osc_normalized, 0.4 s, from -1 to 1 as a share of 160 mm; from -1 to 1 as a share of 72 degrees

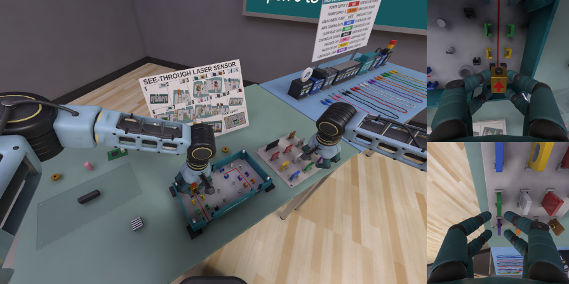R 499 -374 71, 17 -29 -94, 87 50 0, 20, tips 19 -18 131, 19 18 131, -19 18 131, -19 -18 131. L 409 68 46, 4 18 -98, -51 85 13, 20, tips 18 19 129, 19 -16 129, -19 -16 129, -19 19 130. Base. Head 0 47. Camera 131 -1 551, 68 0 -73, 0 -100 0

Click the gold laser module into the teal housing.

[0.000, 0.000, 0.000, 0.000, 0.000, 0.000, 0.65, 0.000, 0.000, 0.000, 0.000, 0.000, 0.000, 0.000, 0.000, 0.000, 0.000, 0.000, 0.000, -0.024, 0.011, -0.038, -0.039, -0.086, -0.003, 0.92, 0.000, 0.000, 0.000, 0.000, 0.000, 0.000, 0.000, 0.000, 0.000, 0.000, 0.000, 0.000, 0.000, 0.000, 0.000, 0.000, 0.000]
